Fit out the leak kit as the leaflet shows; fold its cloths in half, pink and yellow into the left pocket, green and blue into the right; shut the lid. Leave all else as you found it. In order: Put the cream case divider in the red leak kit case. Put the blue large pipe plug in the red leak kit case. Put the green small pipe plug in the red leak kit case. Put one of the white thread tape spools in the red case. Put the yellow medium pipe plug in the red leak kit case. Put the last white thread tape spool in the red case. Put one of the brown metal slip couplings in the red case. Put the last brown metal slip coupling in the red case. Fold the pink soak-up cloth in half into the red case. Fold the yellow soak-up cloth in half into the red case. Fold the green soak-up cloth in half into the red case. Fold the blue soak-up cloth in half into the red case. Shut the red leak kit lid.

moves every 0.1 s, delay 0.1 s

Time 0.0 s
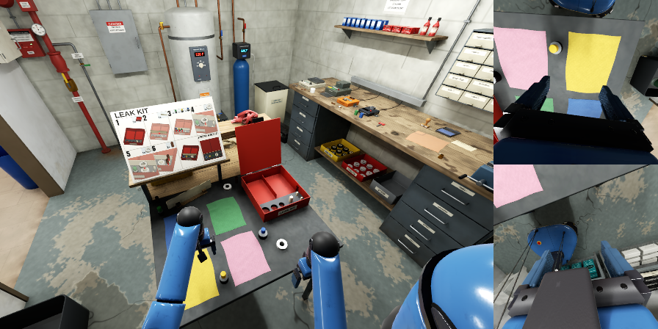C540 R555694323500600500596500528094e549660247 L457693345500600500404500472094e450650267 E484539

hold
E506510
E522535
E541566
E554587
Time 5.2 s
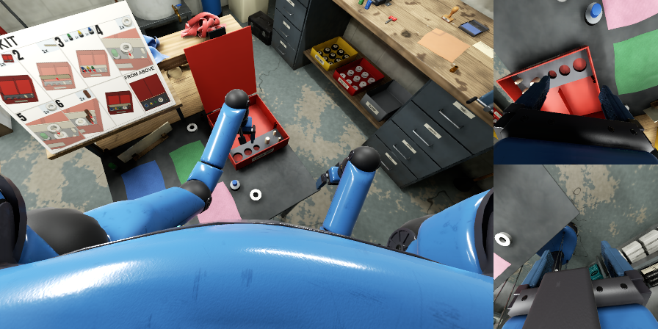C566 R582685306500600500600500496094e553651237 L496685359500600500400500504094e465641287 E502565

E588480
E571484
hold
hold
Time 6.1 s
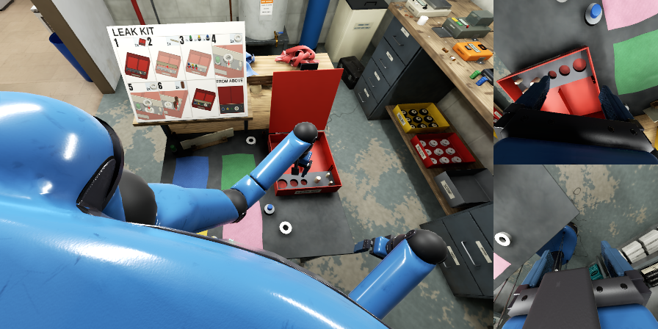C560 R605686266500600500590500456094e550653215 L547686349500600500410500544094e489643296 E526560

L495499500499497499500
L489499500497493497496
L484498500495489496500
L481496500494486495494
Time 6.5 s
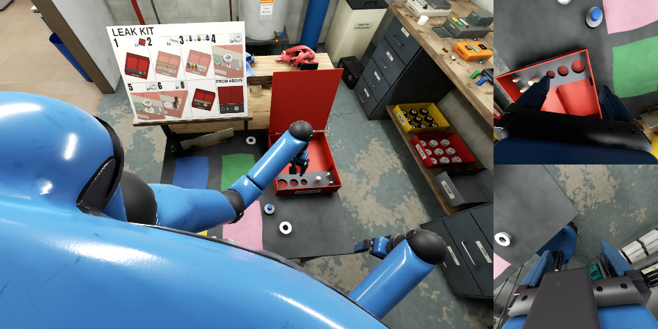C560 R605686266500600500590500456094e549653215 L544686349503600497407504537094e487644295 E526560

L479495500494485495504
L479495501494486495500
L480496501494486495500
L481496501494485495495
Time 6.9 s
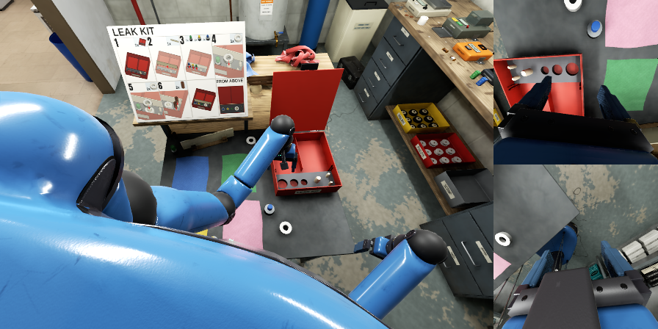C560 R605686266500600500590500456094e550653215 L535684349512599489402514515088e481646295 E526560

L481496501494485495500
L480496500494486495493
L479496500494486495500
L478497501494485495500
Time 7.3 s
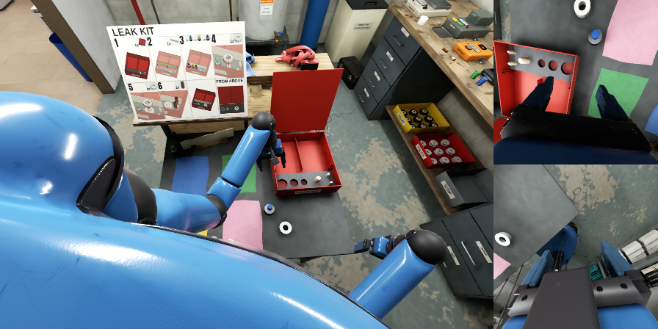C560 R605686266500600500590500456094e550653215 L526682349523596484403522491081e474648293 E526560

L479497502494485495500
L481496503494486495496
L482495502494486495500
L481495501494486495497
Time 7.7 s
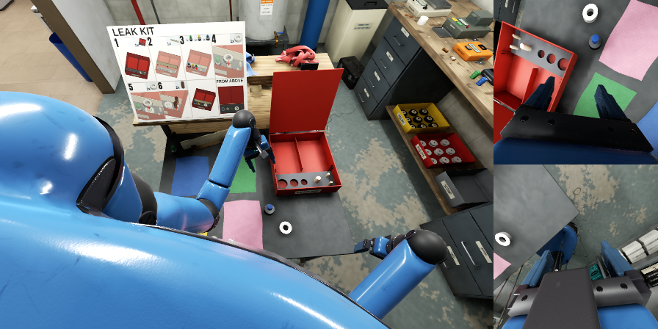C560 R605686266500600500590500456094e550653215 L518680350534592482409528468077e468650290 E526560

L480495501494486495500
L480495501494485495500
L480495502494485495500
L481495502494486495496
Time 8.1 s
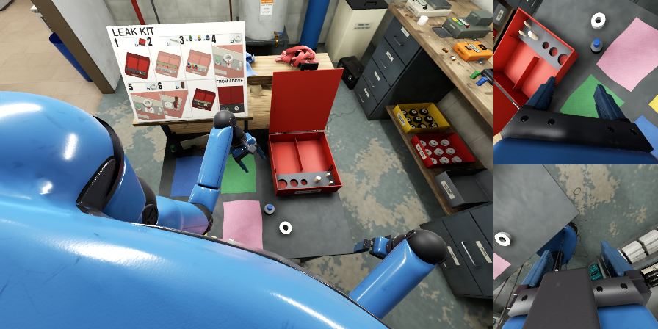C560 R605686266500600500590500456094e550653215 L509678351546587483422530446074e464651287 E526560

L481495502494486495500
L480496503494486495497
L479496502494485495500
L480496501494485495500
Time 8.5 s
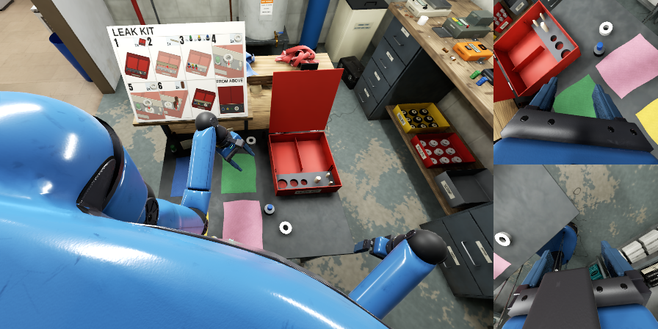C560 R605686266500600500590500456094e550653215 L500676352556582486438530427067e460652284 E526560

L480495502495486495500
L480495503494486495496
L480496503494485495500
L480496503494485495497
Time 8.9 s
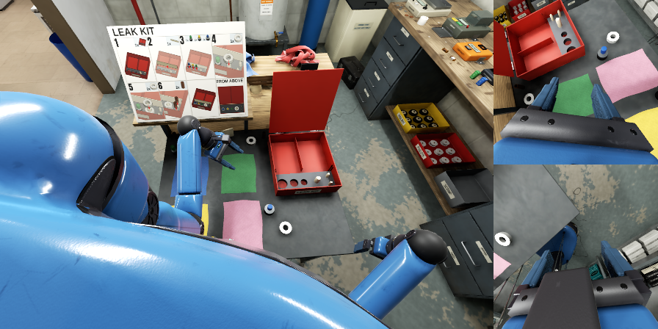C560 R605686266500600500590500456094e550653215 L491674353565576493459527413063e458652281 E526560

L480495503494486495500
L480495502494486495500
L480495502494486495500
L480495503494485495496
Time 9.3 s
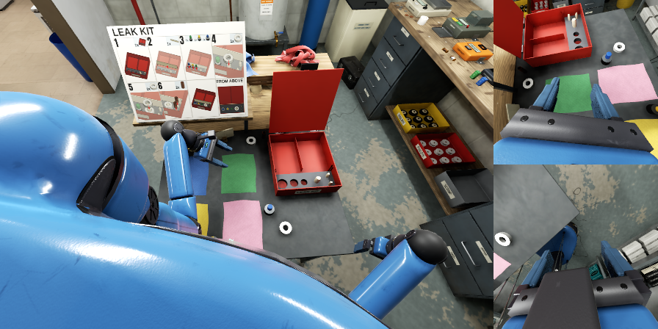C560 R605686266500600500590500456094e550653215 L482672354571570501481521404060e456653278 E526560

L479495503494485495500
L479495503494486495497
L478495504494486495500
L478496504494485495500
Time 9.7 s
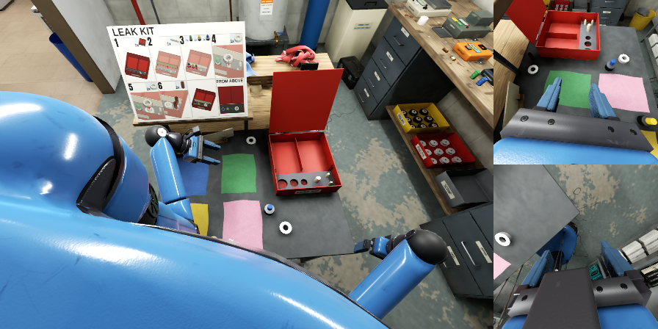C560 R605686266500600500590500456094e550653215 L472670356575565512505512401053e455653276 E526560

L478497504494485495500
L478497504495486496497
L483497503496489497507
L489497501497493497500
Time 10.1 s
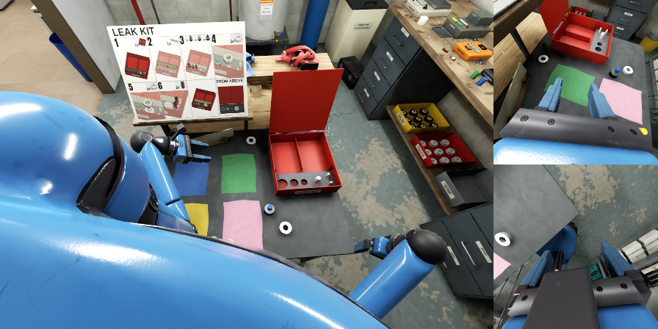C560 R605686266500600500590500456094e550653215 L463668358576561523527503404050e454653275 E526560

L495499500
L499500500499499500500
hold
hold
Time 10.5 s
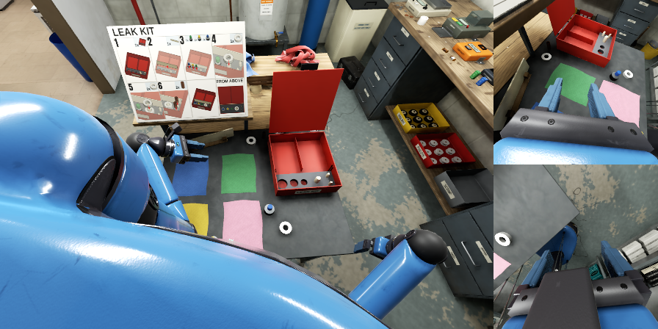C560 R605686266500600500590500456094e550653215 L461668358576560525532500405050e453653275 E526560

L500500500
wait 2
R500501500 L500501500
R500506500e500506500 L500506500e500506500
R500513500e500514500 L500513500e500514500
R500519500e500519500 L500518500e500520499
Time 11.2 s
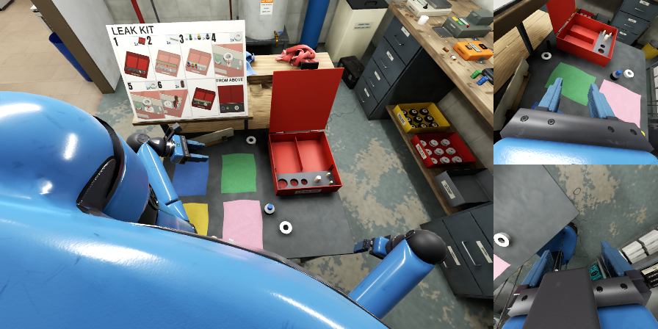C560 R605687266500600500590500456094e550652215 L461668358576560525531500405050e453652275 E526560

R500523500e499520499 L500522500e501520499
R500524500e499520499 L500525500e501520498
R500522500e499520499 L500522500e501520499
R500519500e500520500 L500519500e500520500
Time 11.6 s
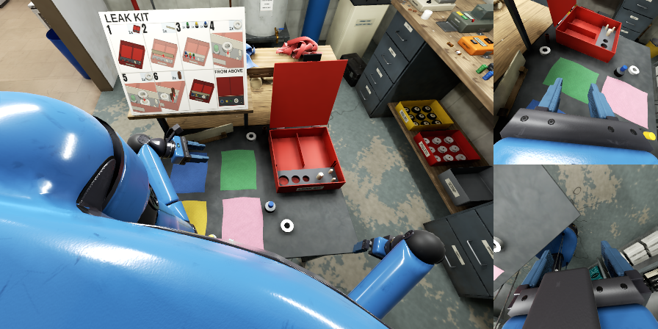C560 R605688266500600500590500456094e549652214 L461670358576560525532499405050e454652275 E526560

R500519499e500520500 L500519500e500520500
R500519500e500520500 L500519500e500520499
R500520500e500520500 L500520500e500520499
R500519500e500520500 L500519500e500520500
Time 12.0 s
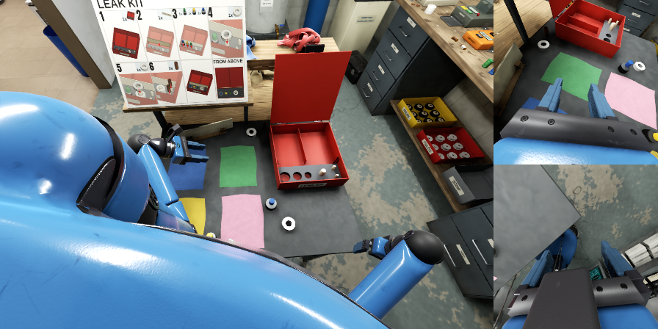C560 R605688266500600500590500456094e549652214 L461669358576560525532500405050e454652275 E526560

R500520500e500520500 L500520500e500520500
R500520500e500520500 L500519500e500520500
R500519500e500520500 L500519500e500520499
R500519500e500520500 L500519500e500520500
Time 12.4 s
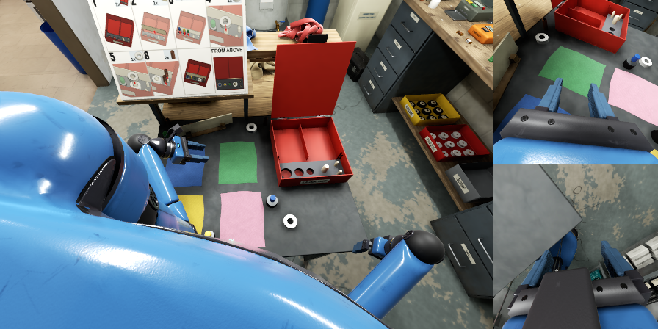C560 R605688266500600500590500456094e549652214 L461669358576560525532500405050e454652275 E526560

R500516500e501520501 L500517500e500520500
R500511500e501518501 L500511500e499518501
hold
hold
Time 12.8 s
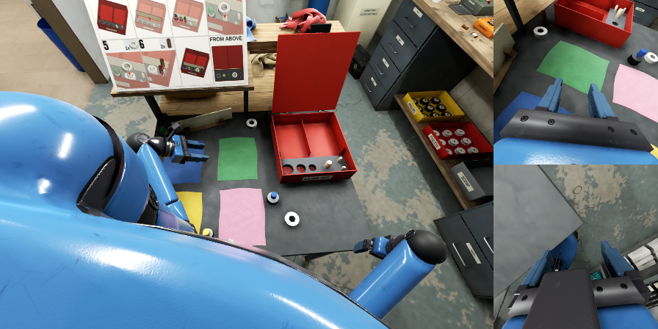C560 R605686266500600500590500456094e550652214 L461668358576560525532500405050e453652275 E526560

hold
hold
hold
L498500510
L497500521
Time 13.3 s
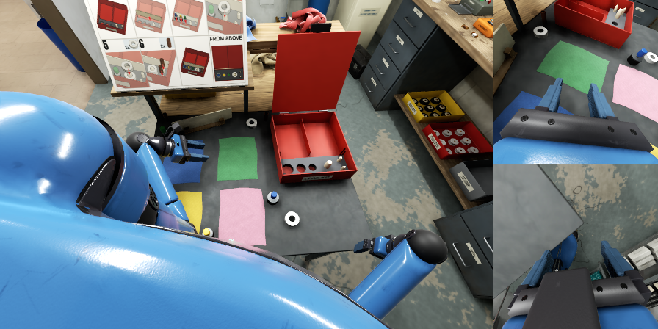C560 R605686266500600500590500456094e550653215 L461668358576560525532500405050e453653275 E526560

L496501532
L495501540500499501500
L494501543
L494501543
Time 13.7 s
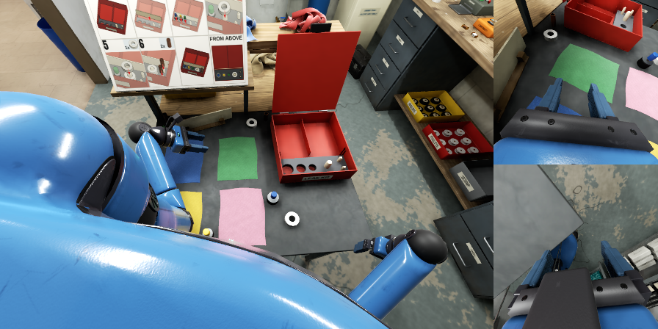C560 R605686266500600500590500456094e550653215 L459668371576561525532499405050e449651286 E526560

L494500542
L493500542500500501500
L493501543500499502500
L494501543
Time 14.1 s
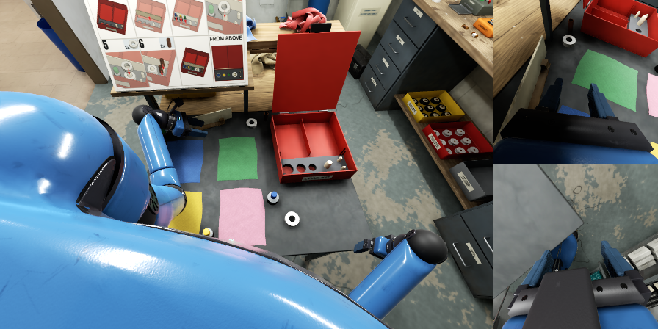C560 R605686266500600500590500456094e550653215 L457668390575561525531499405050e443645303 E526560

L494501543
L494501541
L495500532
L496500522
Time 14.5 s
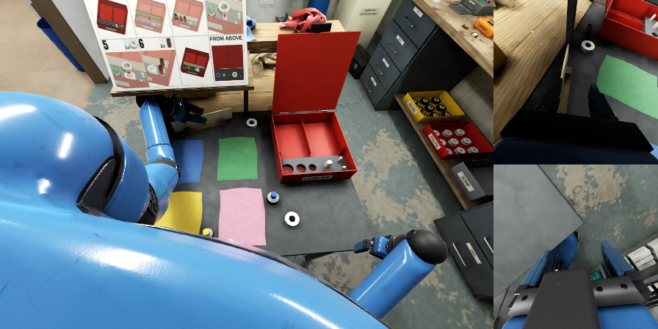C560 R605686266500600500590500456094e550653215 L454669409575562525532499405050e438634319 E526560

L497500511501499501500
hold
hold
hold
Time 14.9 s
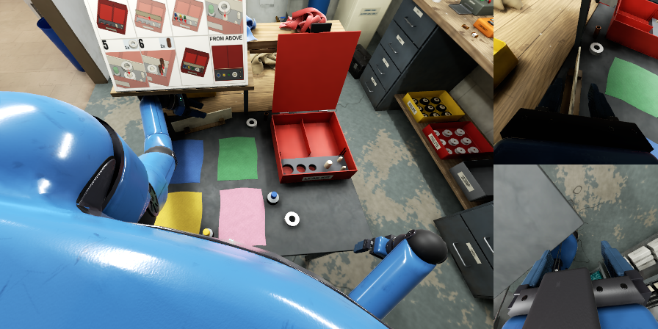C560 R605686266500600500590500456094e550653215 L453669415574562526533500405050e437630324 E526560

hold
L500510500499500503486
L499520499498500506472
L500524499497500507500
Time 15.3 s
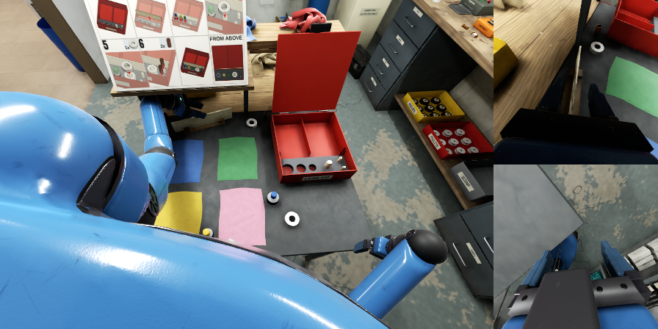C560 R605686266500600500590500456094e550653215 L453671415573564525533500406050e437630324 E526560

L500522499497500507500
L500513499
hold
hold
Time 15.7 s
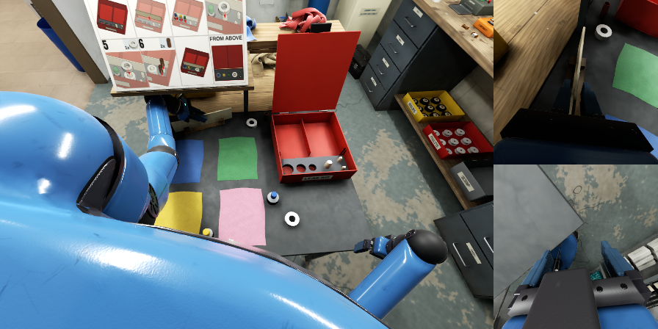C560 R605686266500600500590500456094e550653215 L453680414567571523533500405022e439629325 E526560

L500500500500500500478
hold
hold
hold
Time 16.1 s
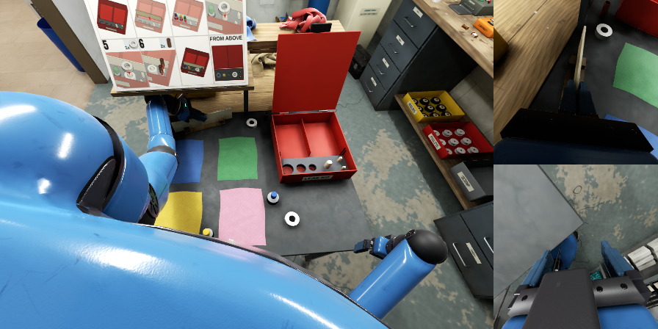C560 R605686266500600500590500456094e550653215 L453680414567571523533500405009e439629325 E526560

hold
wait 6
L500493499
L500487499
L500484501
